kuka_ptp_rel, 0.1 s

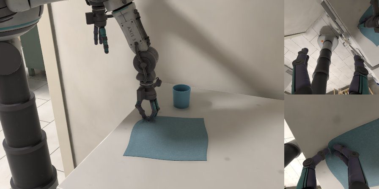R joints 99 -8 -12 82 39 -23 20, 353 -193 11, -1 1 -100, 63 -78 -1, 9, tips 0 -11 96, 8 9 96, -8 9 97. L joints 106 1 74 97 104 73 2, 271 -52 195, 0 0 -100, 0 -100 0, 83, tips 0 50 96, 8 -49 97, -8 -49 97. Torso joints 436. Camera 83 -927 456, 30 85 -43, 94 -35 -4

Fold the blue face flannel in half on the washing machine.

R: PTP_REL {A1 -0.05, A2 0.07, A3 -0.08, A4 -0.16, A5 -0.04, A6 -0.12, A7 0.00}
R: GRIP(0.2)
R: SET_thumb({thumb_x 0.0, thumb_y 1.1, thumb_z 0.0})
R: SET_index({index_x 0.0, index_y -1.2, index_z 0.0})
R: SET_middle({middle_x 0.0, middle_y -1.2, middle_z 0.1})
